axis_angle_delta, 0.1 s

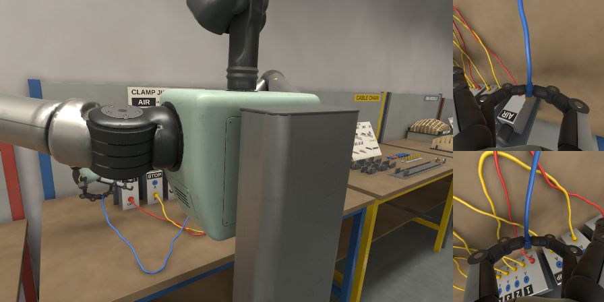R 459 -116 107, 32 6 -95, 43 88 20, 6, tips 0 -14 127, 23 103 128, 0 10 129, -23 104 128. L 551 205 127, 7 -44 -90, 37 85 -38, 7, tips 0 15 128, 23 -101 130, 0 -10 130, -23 -102 130. Base. Camera -389 336 527, 80 -55 -25, -56 -83 4

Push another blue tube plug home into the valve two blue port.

right position: 1.9 -4.8 1.3; rotation: 0.43 -0.17 0.89 7.3; gripper: 0.0; thumb: 0.0 1.7 -1.1; index: 0.0 0.0 0.0; middle: 0.0 -2.6 -2.0; ring: 0.0 0.0 0.0
left position: 1.0 -5.3 -0.2; rotation: -0.31 0.19 0.93 5.2; gripper: 0.0; thumb: 0.0 -1.5 -0.9; index: 0.0 0.0 0.0; middle: 0.0 2.4 -1.8; ring: 0.0 -0.2 -0.1
base: 0.0 0.0 0.0
